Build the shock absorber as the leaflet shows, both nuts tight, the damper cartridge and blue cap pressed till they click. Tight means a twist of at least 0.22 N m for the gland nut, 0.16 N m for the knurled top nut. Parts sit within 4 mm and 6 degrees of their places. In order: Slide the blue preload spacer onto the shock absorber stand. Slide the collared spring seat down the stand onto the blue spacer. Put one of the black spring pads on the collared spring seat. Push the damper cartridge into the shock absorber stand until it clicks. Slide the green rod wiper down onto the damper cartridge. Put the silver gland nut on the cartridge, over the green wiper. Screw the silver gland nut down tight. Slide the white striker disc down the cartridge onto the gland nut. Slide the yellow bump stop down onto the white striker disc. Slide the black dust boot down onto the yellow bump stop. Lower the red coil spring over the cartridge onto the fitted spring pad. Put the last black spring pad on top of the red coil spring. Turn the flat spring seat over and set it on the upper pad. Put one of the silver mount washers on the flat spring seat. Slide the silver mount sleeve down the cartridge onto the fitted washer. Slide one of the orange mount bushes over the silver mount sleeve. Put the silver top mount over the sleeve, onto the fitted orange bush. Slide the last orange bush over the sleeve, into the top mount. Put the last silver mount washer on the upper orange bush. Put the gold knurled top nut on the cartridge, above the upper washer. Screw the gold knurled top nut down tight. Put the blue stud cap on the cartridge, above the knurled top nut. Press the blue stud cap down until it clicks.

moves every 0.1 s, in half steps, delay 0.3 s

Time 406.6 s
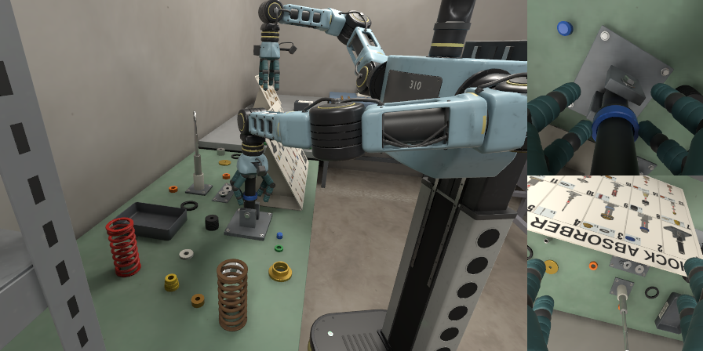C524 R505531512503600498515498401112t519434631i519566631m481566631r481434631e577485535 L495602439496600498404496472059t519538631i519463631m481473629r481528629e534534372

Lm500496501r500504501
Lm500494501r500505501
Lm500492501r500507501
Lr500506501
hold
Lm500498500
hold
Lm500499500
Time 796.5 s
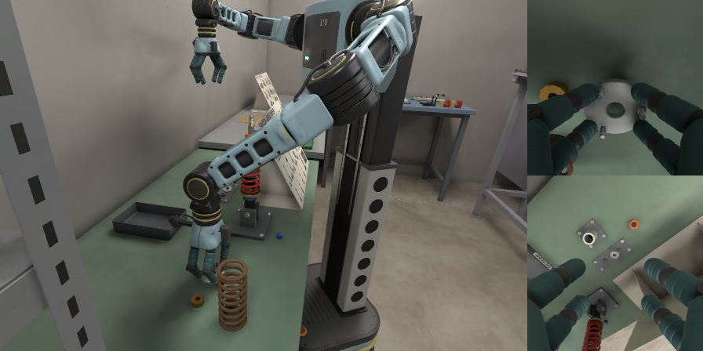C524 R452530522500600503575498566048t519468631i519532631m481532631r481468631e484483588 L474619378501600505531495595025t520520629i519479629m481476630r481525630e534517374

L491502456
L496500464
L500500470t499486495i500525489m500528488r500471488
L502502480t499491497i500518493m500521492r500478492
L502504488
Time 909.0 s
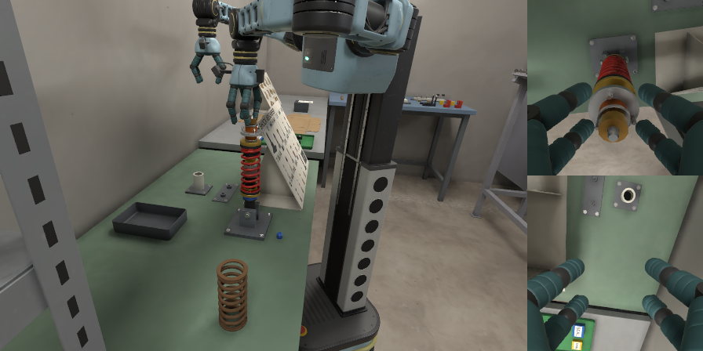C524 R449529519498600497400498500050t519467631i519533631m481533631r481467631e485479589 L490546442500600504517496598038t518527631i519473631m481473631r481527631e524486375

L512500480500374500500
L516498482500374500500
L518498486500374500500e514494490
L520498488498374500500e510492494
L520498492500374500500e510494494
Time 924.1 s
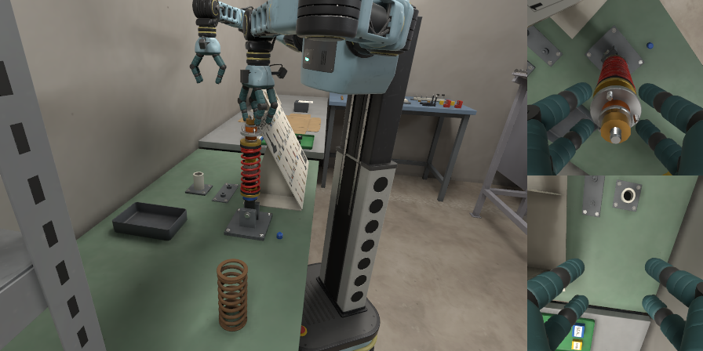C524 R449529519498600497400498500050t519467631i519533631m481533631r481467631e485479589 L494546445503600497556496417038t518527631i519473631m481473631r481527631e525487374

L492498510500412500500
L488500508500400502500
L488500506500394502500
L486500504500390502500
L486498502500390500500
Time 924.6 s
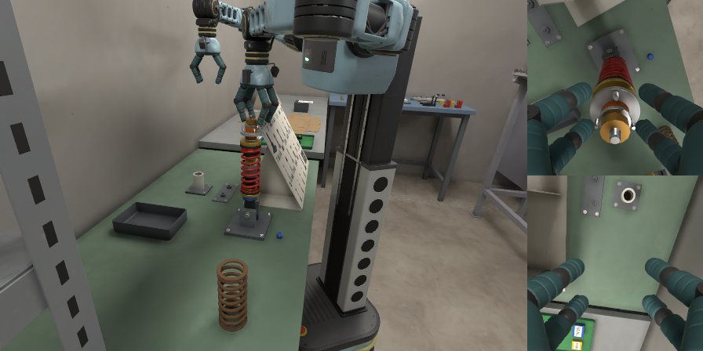C524 R449529519498600498400498500050t519467631i519533631m481533631r481467631e485479589 L494546445504600498582495443038t518527631i519473631m481473631r481527631e524487375

L484498500500390500500e494496504
L484500496500392500500e496494504
L486500494500400502500
L490500494500416502500t500495500i500505500m500505500r500495500
L494498494500442502500
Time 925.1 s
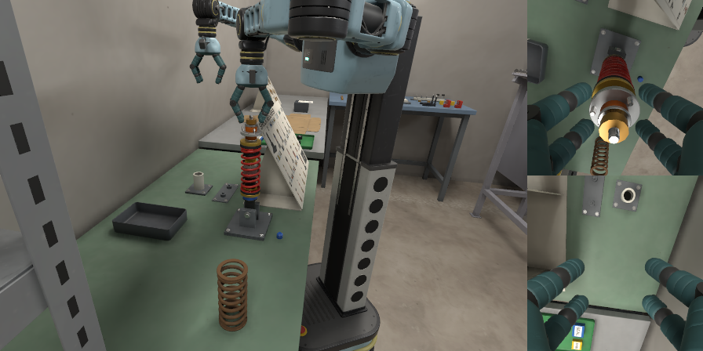C524 R449529519498600498400498500050t519467631i519533631m481533631r481467631e485479589 L491546445504600501599495513038t518527631i519473631m481473631r481527631e522487377

Lt500495500i500505500m500506500r500495500
Lt500495500i500505500m500506500r500495500
Lt500495500i500505500m500506500r500495500
Lt500495500i500505500m500501500r500495500
Lt500495500i500505500m500500499r500500499
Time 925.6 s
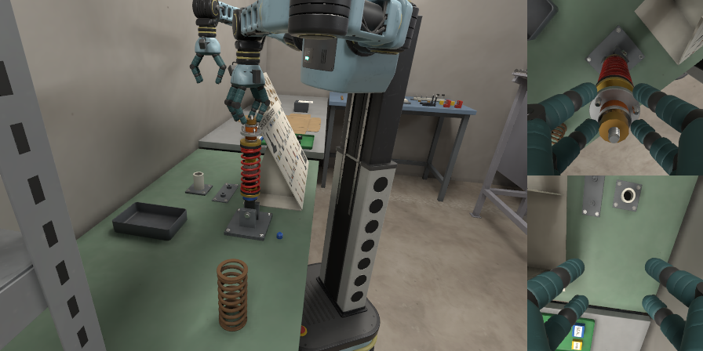C524 R449529519498600498400498500050t519467631i519533631m481533631r481467631e485479589 L490546444503600503583496556026t518521631i519479631m481479631r481521631e522486377

L504500500t500495500i500505500r500500499
Lt500495500i500505500
Lt500495500i500505500
Lt500495500i500505500r500501500
Lt500495500i500505500m500501500
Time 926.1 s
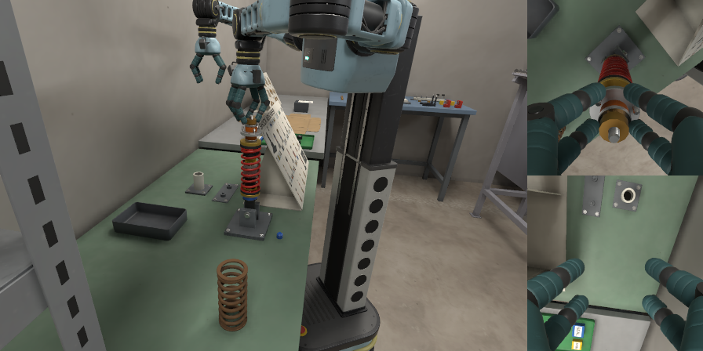C524 R449529519498600497400498500050t519467631i519533631m481533631r481467631e485479589 L490546444503600502582496556012t518514631i519485631m481478631r481520631e522486377

Lt500495500i500505500m500501500
Lt500496500i500505500m500501500
Lt500498499i500504498m500505499r500496499
Lt500491495i500514492m500516495r500485495
Lt500483490i500525484m500528488r500473488
Lt500479486i500531477m500535481r500467482
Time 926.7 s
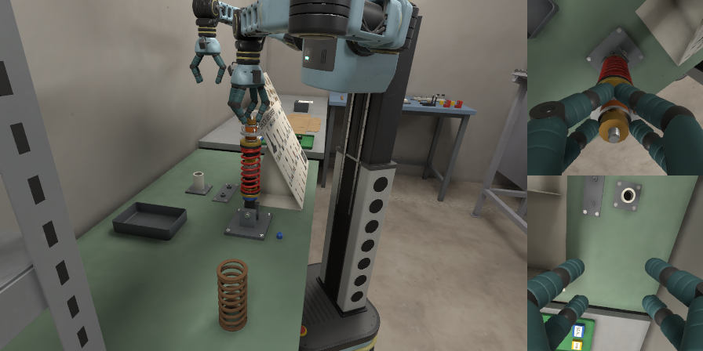C524 R449529519498600497400498500050t519467631i519533631m481533631r481467631e485479589 L490546444503600502583496556000t518506632i519492632m481479631r481521631e522486377

hold
Li500530478
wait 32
L506498502500520500500
L508498502500538500500
L510498504500554500500
L512500504500558500500
L510500502500544500500
hold
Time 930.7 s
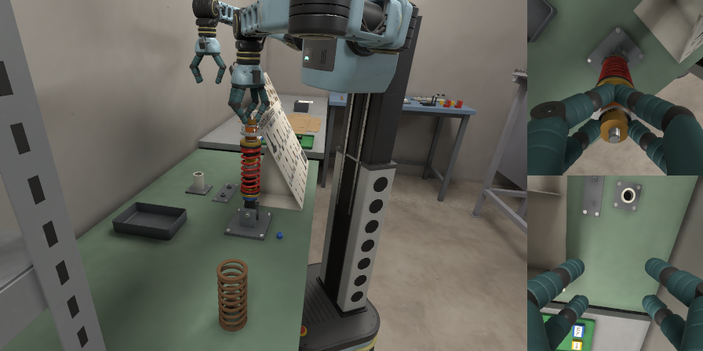C524 R449529519498600498400498500050t519467631i519533631m481533631r481467631e485479589 L490546444503600502587496550000t518504629i519494630m481481631r481518630e522486377

L506500494500512500500
hold
hold
hold
L508498494500520500500
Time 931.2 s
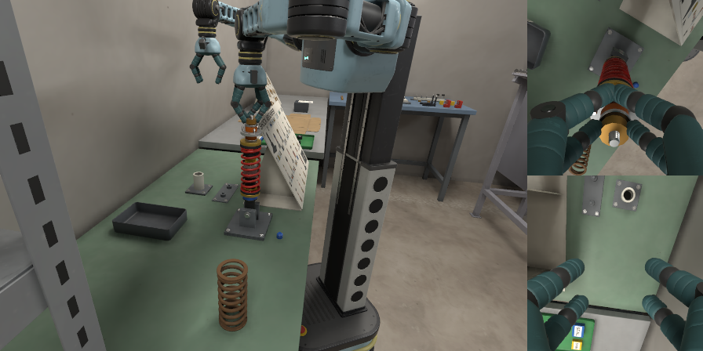C524 R449529519498600497400498500050t519467631i519533631m481533631r481467631e485479589 L491546445503600502597496526000t518504629i519494630m481482630r481517630e522487377

L512498496500540500500
L514498496500556500500
L514498494500562500500
L514498494500564500500
L512498492500562500500
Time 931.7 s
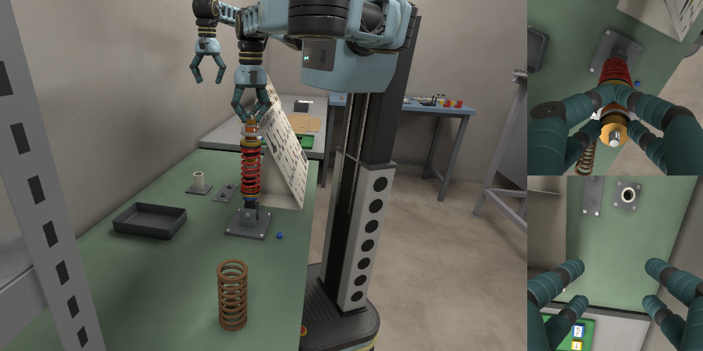C524 R449530519498600497400498500050t519467631i519533631m481533631r481467631e485479588 L491546446504600501598496518000t518504629i519494630m481482630r481517630e522487377

L508500488500546500500
hold
L502500486498512500500m500530483
Lr500470483
hold
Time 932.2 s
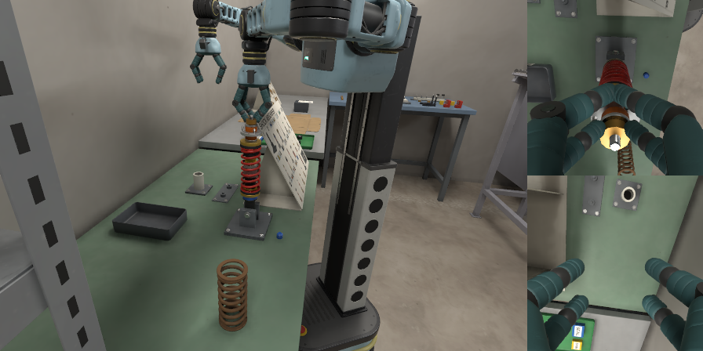C524 R449529519498600497400498500050t519467631i519533631m481533631r481467631e484479588 L492546447504600500597496478000t518504629i519494630m481484630r481516630e522488376

L498498484
hold
Lt500485491i500525483m500525487r500475487
Lt500501498i500506495m500510496r500491496
Lt500517501i500484501m500493501r500508501
Lt500522502i500477502m500487502r500513502
Lm500487501r500513501
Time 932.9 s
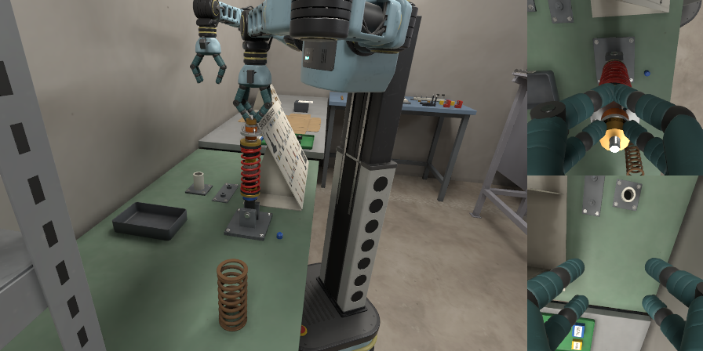C524 R449529519498600497400498500050t519467631i519533631m481533631r481467631e484479588 L493546448504600500596496472000t518505630i519495630m481485629r481515629e522488376

hold
Lm500497500r500503500
hold
Lm500501500r500499500
Lr500499500
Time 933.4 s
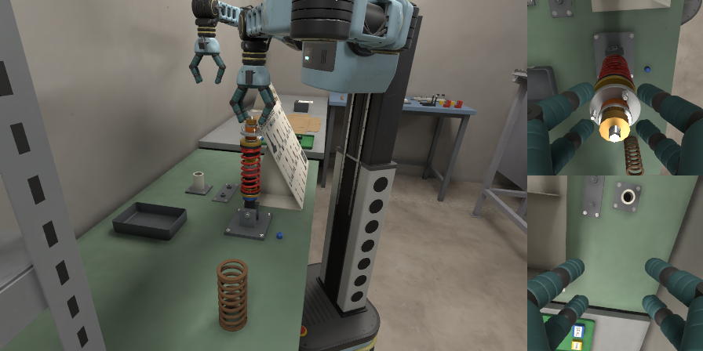C524 R449529518498600498400498500050t519467631i519533631m481533631r481467631e484479588 L492546445504600500596496473037t518527631i519474631m481472631r481529631e523487376

hold
hold
hold
hold
L500498498500484500500e502492498
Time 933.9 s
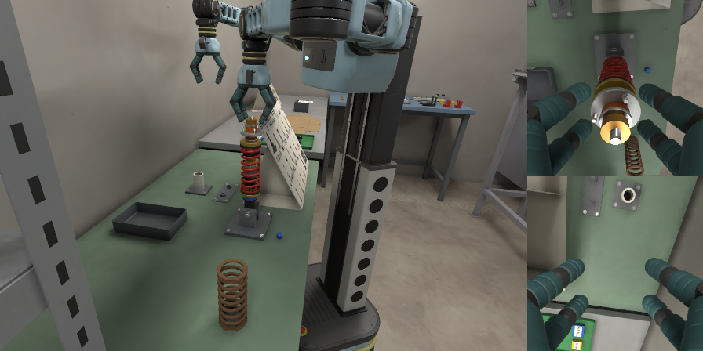C524 R449529519498600497400498500050t519467631i519533631m481533631r481467631e485479589 L492546446504600499596496473039t518527631i519472631m481471631r481529631e522487376

L498498496500468500500
L496500496500454500500
L496500496500450500500
L498500498500462500500
hold
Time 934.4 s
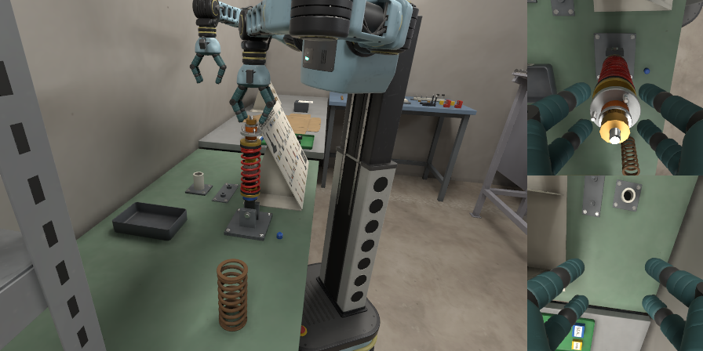C524 R449529519498600497400498500050t519467631i519533631m481533631r481467631e485479589 L492546445504600500598496482039t518527631i519472631m481471631r481528631e523486376

hold
hold
hold
hold
L500500500t500494500i500505500m500505500r500495500
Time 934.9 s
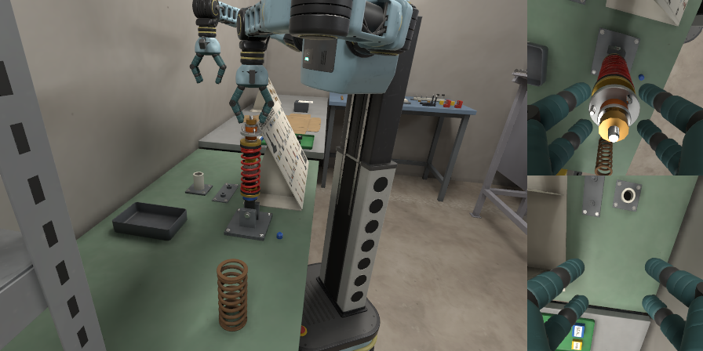C524 R449529519498600497400498500050t519467631i519533631m481533631r481467631e485479589 L492546445504600500600496502039t518527631i519472631m481471631r481528631e522486376

L500502500
L500502500500504500500t500494500i500505500m500505500r500495500
L502502500500506500500t500494500i500505500m500505500r500495500
L504500500t500494500i500505500m500505500r500495500
L504500500500504502500t500494500i500505500m500505500r500495500
Lt500494500i500505500m500505500r500499500
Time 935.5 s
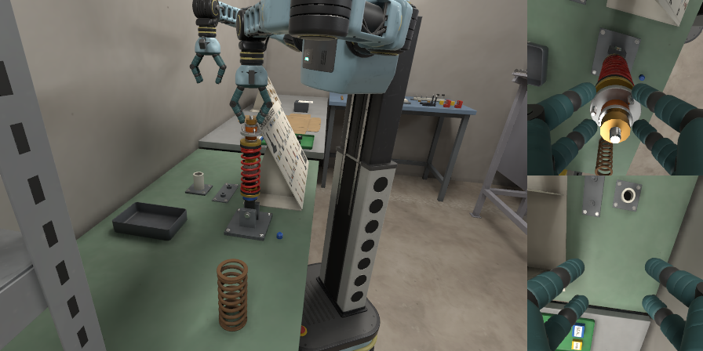C524 R449529519498600497400498500050t519467631i519533631m481533631r481467631e485479589 L491546445504600500600496501026t518520631i519478631m481477631r481523631e522487377

Lt500494500i500505500m500500499r500501500
Lt500494500i500505500m500499500
Lt501494500i500505500
Lt501494500i500505500
Li500505500
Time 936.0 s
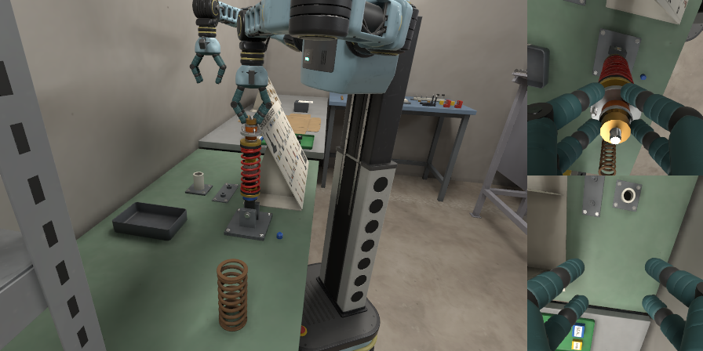C524 R449529519498600497400498500050t519467631i519533631m481533631r481467631e485479589 L491546445504600500600496499011t518511631i519484631m481480631r481522631e522487376

L504498498502512500500i500505500
L508498498502528500500i500505500
L508498498500528500500i500506500
L506500498500520500500t500494497i500508496m500509497r500491497
Lt500486492i500519489m500521492r500479492
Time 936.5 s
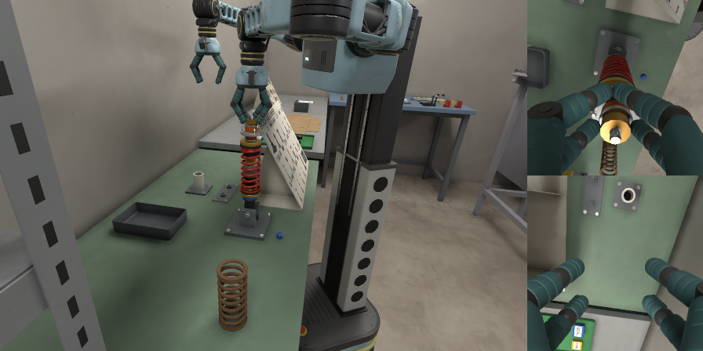C524 R449529519498600497400498500050t519467631i519533631m481533631r481467631e485479589 L491546445504600500600496494000t519505632i519491632m481479631r481522631e523487376

Lt500478486i500529479m500532484r500468484
Lt500476485i500533476m500535481r500465481
Li500532477
hold
L504498498500512500500
L508498498500528500500
L508498498500530500500
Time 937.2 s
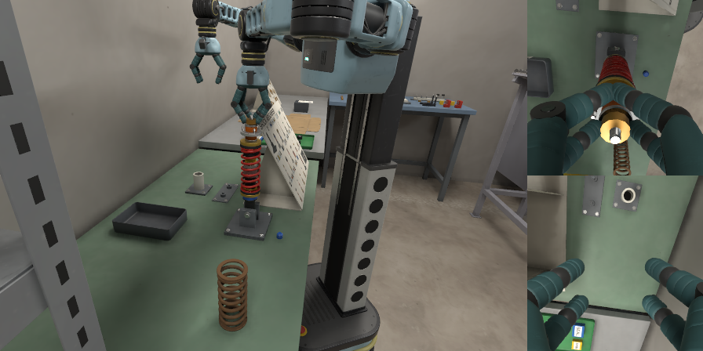C524 R449529519498600497400498500050t519467631i519533631m481533631r481467631e485479589 L492546445504600500599496485000t519503630i519493631m481482631r481519630e523487376

hold
hold
hold
hold
hold
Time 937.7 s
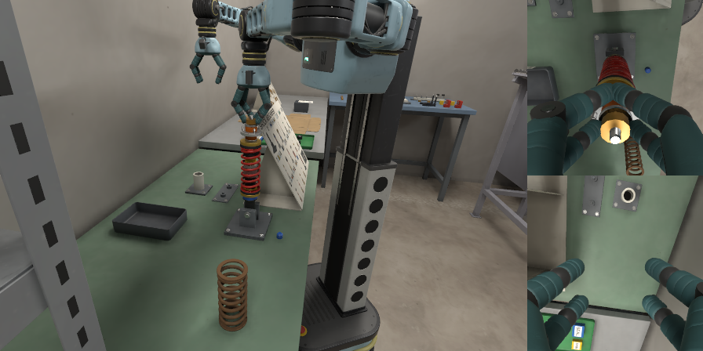C524 R449529519498600497400498500050t519467631i519533631m481533631r481467631e485479589 L492546445504600500596496473000t519503630i519493631m481482631r481519630e523487376

L504498496500516500500
L506498496500530500500
L506498494500530500500
L504500494
hold
hold
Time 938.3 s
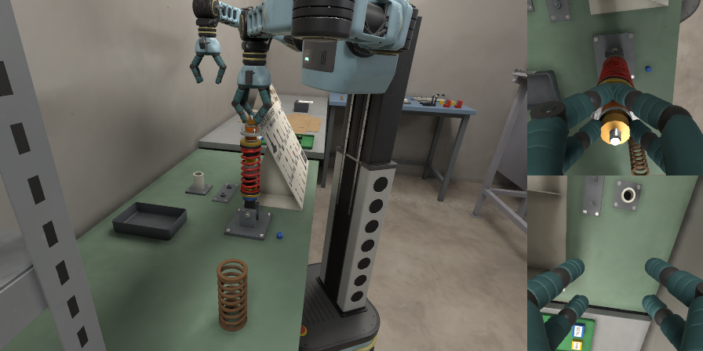C524 R449529519498600497400498500050t519467631i519533631m481533631r481467631e485479589 L492546445504600500594496466000t519503630i519493631m481482631r481519630e523487376

hold
hold
L504498496500516500500
L506498494500528500500
L506498494500528500500
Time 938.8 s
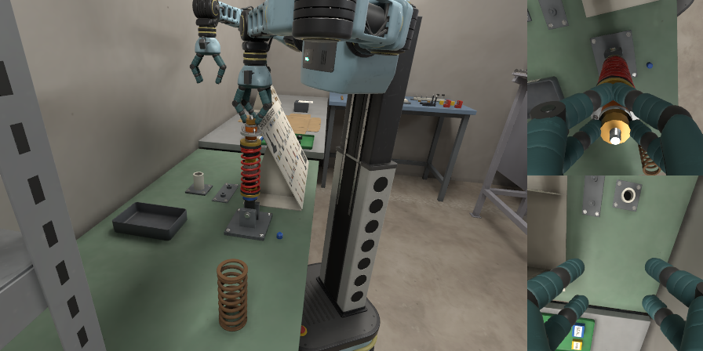C524 R449529519498600497400498500050t519467631i519533631m481533631r481467631e485479588 L493546445504600499591496458000t519503630i519493631m481482631r481519630e523487375

hold
hold
hold
hold
hold
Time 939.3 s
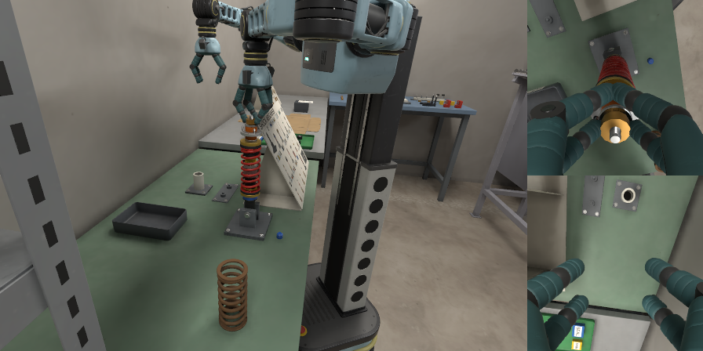C524 R449529519498600497400498500050t519467631i519533631m481533631r481467631e485479589 L493546445504600499585496447000t519503630i519493631m481482631r481519630e524488375

Lt499482488i500528481m500531484r500469484
Lt499499497i500509493m500515494r500485494
Lt500515501i500486500m500496500r500504500
Lt500526502i500477501m500488501r500511501
Lt500523501m500487500r500512500
Lm500490500r500509500
Lm500496500r500504500
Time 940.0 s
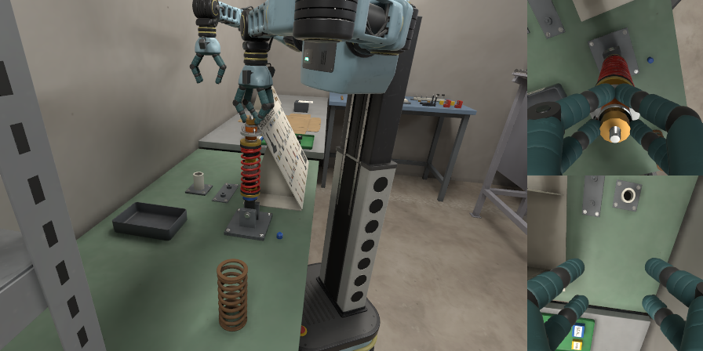C524 R449529519498600497400498500050t519467631i519533631m481533631r481467631e485479589 L493546445504600499584496447007t519511630i519489630m481479631r481521631e524488375

Lm500500501r500501500
Lm500501500
hold
Lr500499500
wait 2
L500484494
L496468486t500496500i500505500m500505500r500495500
L492448466500502502500
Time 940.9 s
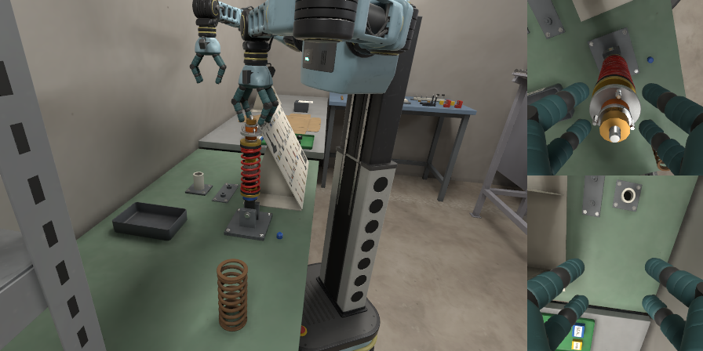C524 R449529519498600497400498500050t519467631i519533631m481533631r481467631e485479589 L493546445504600499584496446043t519530631i519471631m481470631r481530631e524488375

L491438442500504500500t500496500m500505500r500495500e542470471
L491442414500506500500i500504499m500504499r500496499
L495462390500508500500t500491498i500514496m500514496r500486496
L503500380500508500500t500498500i500505499m500504499r500496499
L513540382498508500500t500493499i500510498m500511498r500490498
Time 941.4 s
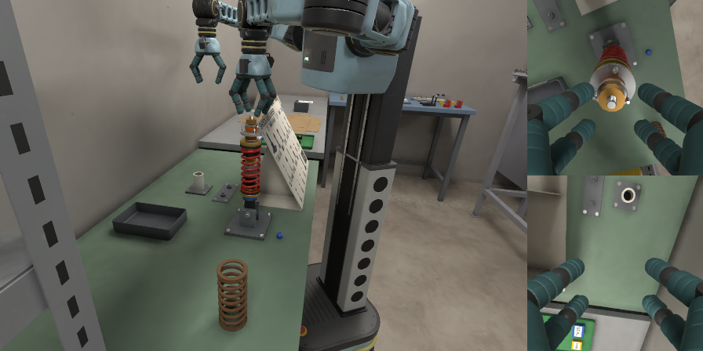C524 R449529519498600497400498500050t519467631i519533631m481533631r481467631e485479589 L491538439504600499584496445035t519526631i519475631m481475631r481525631e527485372

L523578402498508500500t500503501i500493502m500494502r500506502
L531604424498508500500
L537622450498508500500
L542632471498510500500
L544636489498510500500e528542494
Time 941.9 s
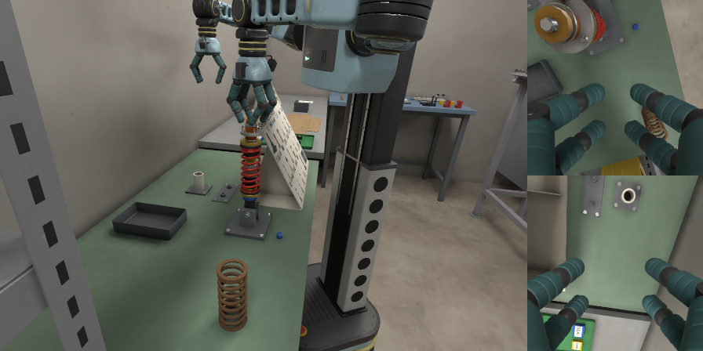C524 R449529518498600497400498500050t519467631i519533631m481533631r481467631e485479589 L493545417504600499580496440027t519522631i519480630m481480630r481520630e548489362

L546636505498510502500e514538498
L546636515500508502500
L548634523500508502500
L550630531500508500500
L552626539500510500500
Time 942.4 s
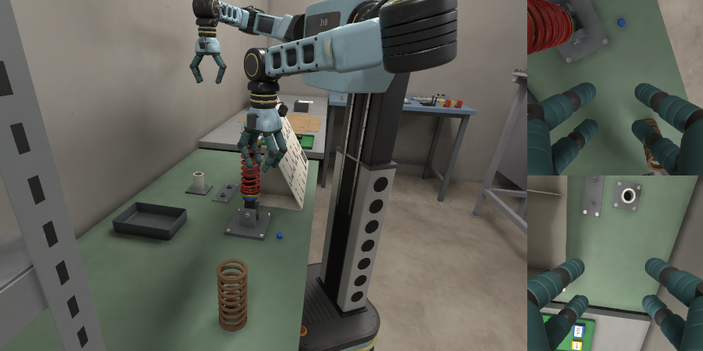C524 R449529518498600498400498500050t519467631i519533631m481533631r481467631e485479589 L500569414504600498577496436032t519524631i519476631m481476631r481523631e553495360

L549624545500510500500
L547622549500510502500
L545616551500508502500
L541606551502508502500
L535592546
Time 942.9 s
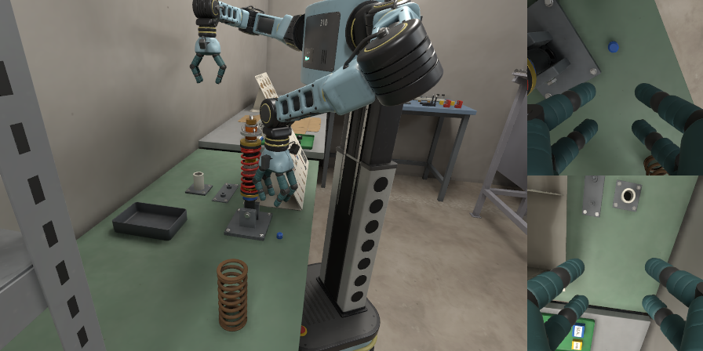C524 R449529518498600498400498500050t519467631i519533631m481533631r481467631e485479589 L509597421504600497572495431032t519524631i519476631m481476631r481523631e549508364

L528576538502506502500
L520550526
hold
hold
L504502502500500500500
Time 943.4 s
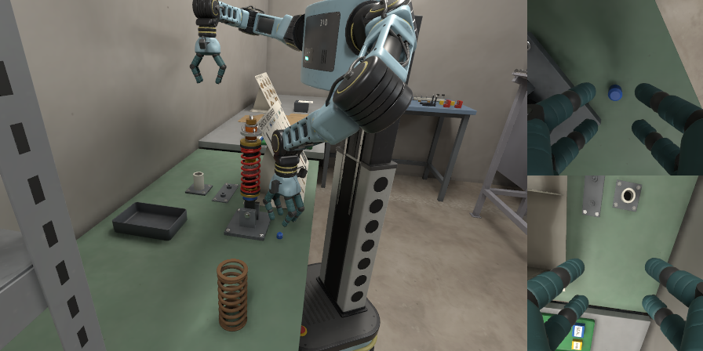C524 R449529519498600498400498500050t519467631i519533631m481533631r481467631e485479589 L515614429503600497570496428032t519524631i519476631m481476631r481523631e544518369

hold
hold
L502514500
L504528498
L506544498
L506548498
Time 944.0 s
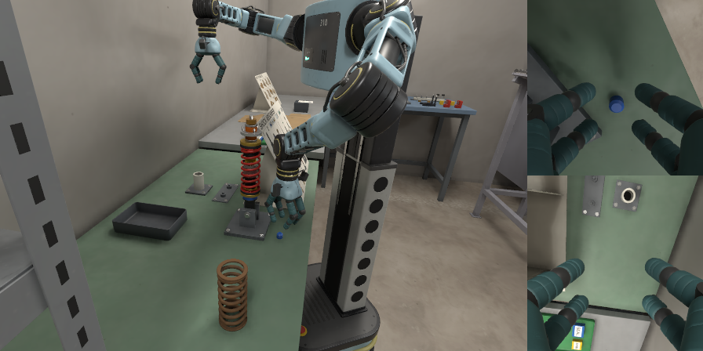C524 R449529519498600498400498500050t519467631i519533631m481533631r481467631e485479588 L516616430503600497569496428032t519524631i519476631m481476631r481523631e544520371

L504546498
L504536500
L502522498
hold
hold
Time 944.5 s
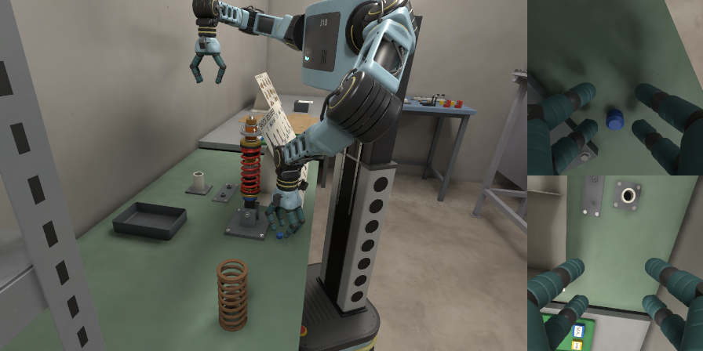C524 R449529519498600498400498500050t519467631i519533631m481533631r481467631e485479589 L517625430503600497569496428032t519524631i519476631m481476631r481523631e543524373

L502502500
Lt500495500i500506500m500506500r500495500
Lt500489500i500512500m500511500r500489500
Lt500493500i500506500m500506500r500494500
Lt500494498i500511497m500510497r500490497
Lt500487494i500522490m500522490r500478490
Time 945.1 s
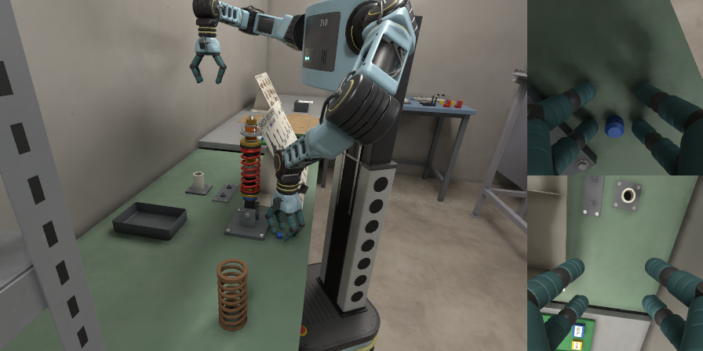C524 R449529519498600497400498500050t519467631i519533631m481533631r481467631e485479588 L517626430503600498569496428030t519523631i519477631m481477631r481523631e543525374

Lt500480490i500531482m500532482r500468482
Lt500483491i500526484m500533481r500468481
Lt500487493i500520487
Li500519488m500532481
hold
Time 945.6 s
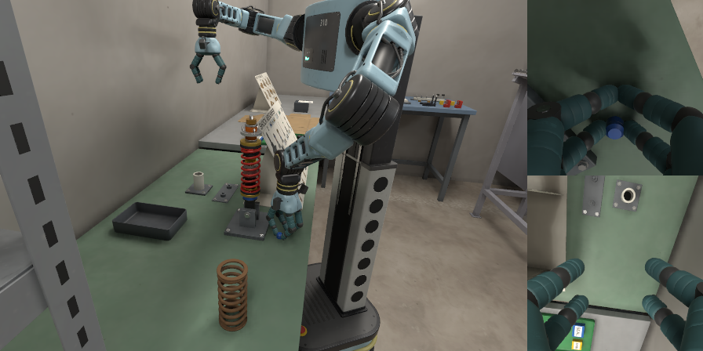C524 R449529519498600498400498500050t519467631i519533631m481533631r481467631e485479588 L517626430503600497569496428000t519507627i519497626m481486630r481514630e543525374

Lt500488494i500518489m500531482r500469482
Lr500470482
Lm500530482
hold
Li500517489m500530483r500471483
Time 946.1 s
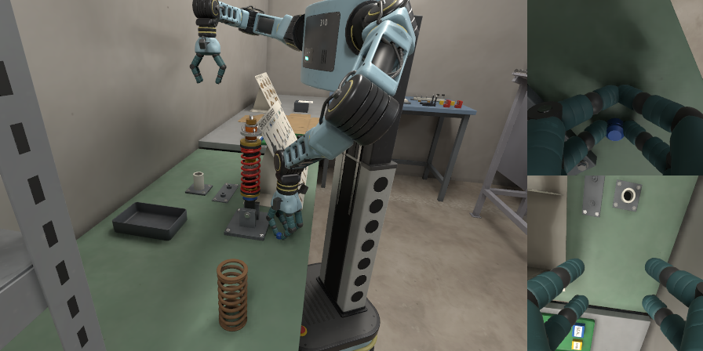C524 R449529519498600498400498500050t519467631i519533631m481533631r481467631e485479588 L517626430503600497569496428000t519507627i519497626m481487630r481513630e543525374

Lt500489494
Lm500529483
hold
hold
hold
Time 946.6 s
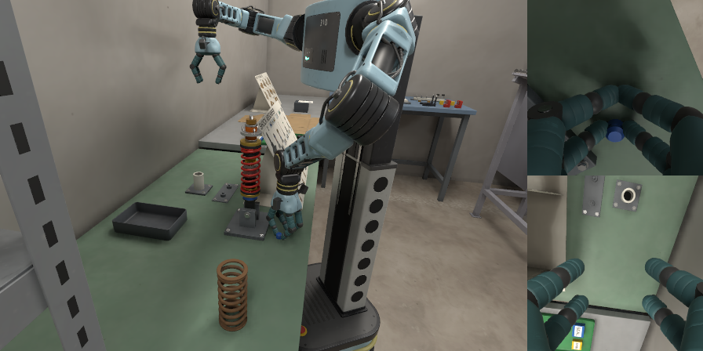C524 R449529519498600498400498500050t519467631i519533631m481533631r481467631e485479588 L517626430503600497569496428000t519507627i519497626m481487630r481513630e543525374

hold
hold
hold
hold
hold
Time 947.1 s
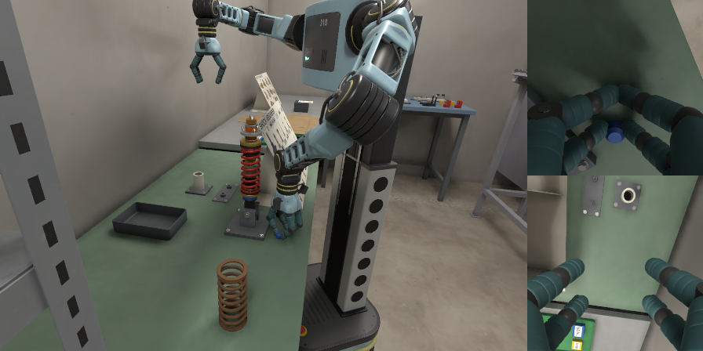C524 R449529519498600498400498500050t519467631i519533631m481533631r481467631e485479588 L517626430503600497569496428000t519507627i519497626m481487630r481513630e543525374

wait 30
L502498500
L502496498
L502490498
L502482500
L502474500
L502468498
L502474498
hold
L502494500
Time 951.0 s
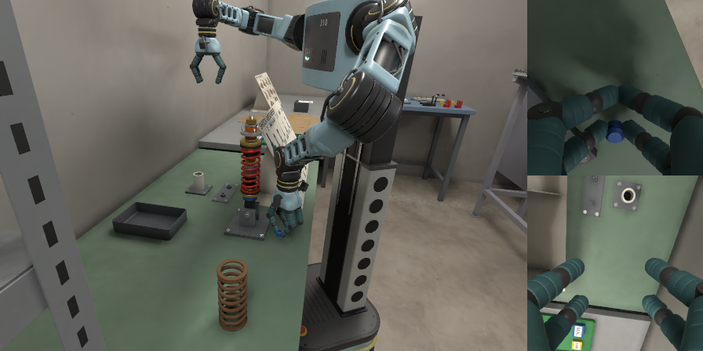C524 R449529519498600498400498500050t519467631i519533631m481533631r481467631e485479588 L517623430503600497569496428000t519507627i519497626m481487630r481513630e543524373

hold
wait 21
L502506500
L502512498
L502518498
L502522500
